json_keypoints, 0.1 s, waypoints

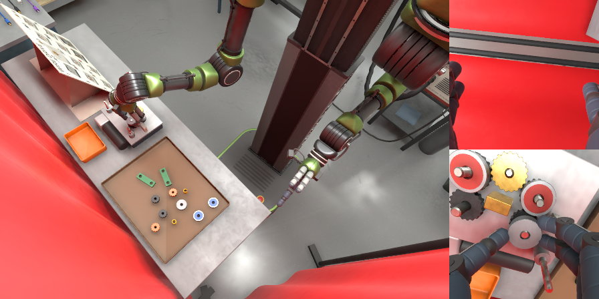R 473 -394 933, 0 1 -100, -36 93 1, 30, tips 0 -24 145, 12 22 147, -12 23 146. L 359 215 1071, 100 0 7, 7 0 -100, 126, tips 0 75 145, 12 -74 147, -12 -74 147. Base. Camera 694 193 1857, -36 -24 -90, -67 74 7
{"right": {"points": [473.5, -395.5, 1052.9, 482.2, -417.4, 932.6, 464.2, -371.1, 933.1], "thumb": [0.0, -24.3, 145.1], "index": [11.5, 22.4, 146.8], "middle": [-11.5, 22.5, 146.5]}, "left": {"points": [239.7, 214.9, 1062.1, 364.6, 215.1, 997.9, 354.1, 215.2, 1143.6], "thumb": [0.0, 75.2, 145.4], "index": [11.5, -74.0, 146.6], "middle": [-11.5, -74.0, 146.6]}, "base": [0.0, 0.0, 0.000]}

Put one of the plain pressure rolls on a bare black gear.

{"right": {"points": [473.5, -395.3, 1053.4, 479.5, -410.3, 933.2, 466.8, -377.8, 933.6], "thumb": [0.0, -22.3, 145.1], "index": [11.5, 20.4, 146.8], "middle": [-11.5, 20.5, 146.5]}, "left": {"points": [239.7, 215.8, 1062.9, 364.1, 215.8, 997.6, 354.9, 215.8, 1143.4], "index": [11.5, -74.1, 146.5], "middle": [-11.5, -74.1, 146.5]}, "base": [0.1, -0.2, 0.000]}
